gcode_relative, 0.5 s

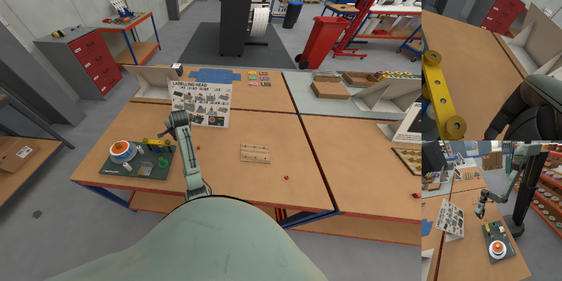R 599 284 138, 1 0 -100, 77 64 1, 8, tips 19 37 149, 21 72 150, 8 55 75, -13 51 67. Base. Head 7 52. Camera 105 9 769, 61 8 -79, 12 -99 0

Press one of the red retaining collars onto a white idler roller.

G91 G1 X-36.6 Y134.2 Z28.6 A0.1 B0.2 C-0.1 S0.0
